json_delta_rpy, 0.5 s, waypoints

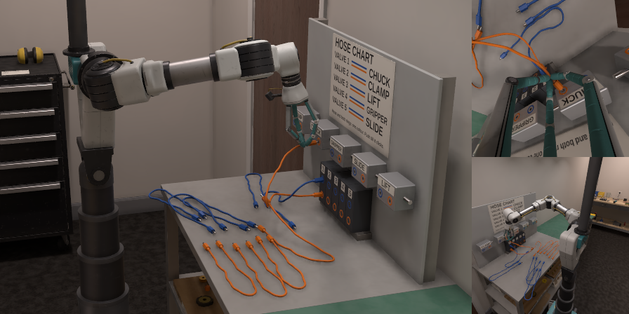R 661 -24 217, 24 -2 -97, 89 40 22, 2, tips 0 -8 199, 10 1 197, -5 1 198. Base. Camera -233 -2191 1025, 28 90 -34, 96 -29 1

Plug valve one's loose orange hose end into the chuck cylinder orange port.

{"arm": {"position": {"x": 11.2, "y": 1.7, "z": 4.7}, "rotation": {"roll": 0.0, "pitch": -0.2, "yaw": -0.1}, "grip": 0.00, "thumb": {"thumb_x": 0.0, "thumb_y": 6.2, "thumb_z": -2.0}, "index": {"index_x": -16.0, "index_y": -5.0, "index_z": -7.0}, "middle": {"middle_x": 4.6, "middle_y": -0.7, "middle_z": -2.0}}}
